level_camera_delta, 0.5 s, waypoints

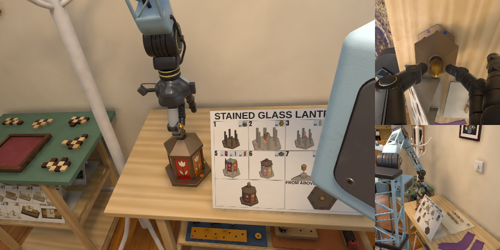R -85 474 633, 1 100 1, 15 -1 99, 36, tips 0 -32 176, 30 103 173, 0 27 178, -30 100 175. Camera 680, -8 60 80, 99 13 0

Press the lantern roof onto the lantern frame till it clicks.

R499490500499500500485t500508500i500521484m500491500r500525482
